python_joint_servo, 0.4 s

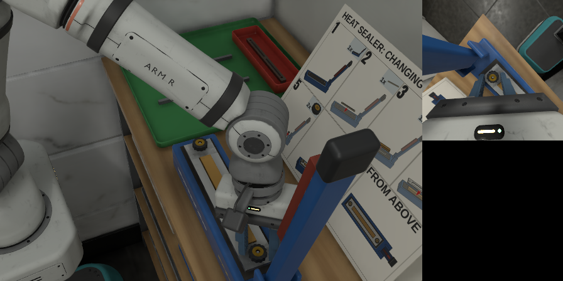R joints 44 16 108 -8 52 -84, 399 -359 91, -2 -14 -99, -70 70 -9, 35. Torso joints 380. Base. Camera 157 -687 717, 32 63 -70, 89 -46 -1
arm.servo_j([0.763, 0.274, 1.882, -0.145, 0.906, -1.458])
arm.gripper.move(0.035)
torso.move(0.380)
base.move(0.000, 0.000, 0.000)

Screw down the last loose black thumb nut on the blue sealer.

arm.servo_j([0.762, 0.275, 1.881, -0.146, 0.908, -1.450])
arm.gripper.move(0.000)
